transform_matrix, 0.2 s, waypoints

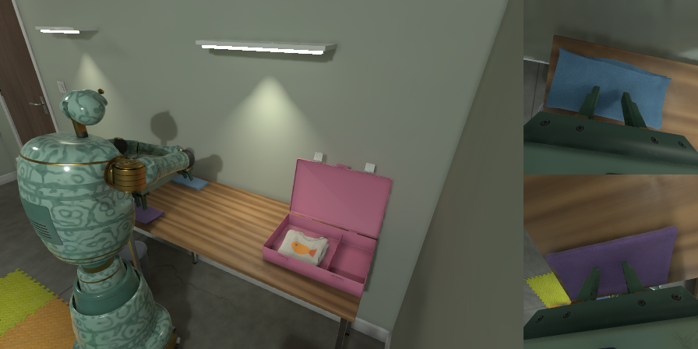R 308 55 39, 0 0 -100, -3 -100 0, 40. L 665 54 39, 37 0 -93, -3 -100 -2, 40. Base. Camera -485 -1071 877, 78 42 -47, 48 -88 1
right matrix: 0.999 -0.035 0.003 0.308 -0.035 -0.999 -0.005 0.055 0.004 0.005 -1.000 0.039; gripper: 0.040
left matrix: 0.930 -0.034 0.367 0.665 -0.038 -0.999 0.004 0.054 0.367 -0.018 -0.930 0.039; gripper: 0.040
base: 0.000 0.000 0.000

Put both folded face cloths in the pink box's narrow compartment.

right matrix: 0.999 -0.035 0.005 0.305 -0.035 -0.999 -0.003 0.052 0.005 0.003 -1.000 0.020
left matrix: 0.924 -0.034 0.381 0.666 -0.039 -0.999 0.004 0.053 0.380 -0.018 -0.925 0.021
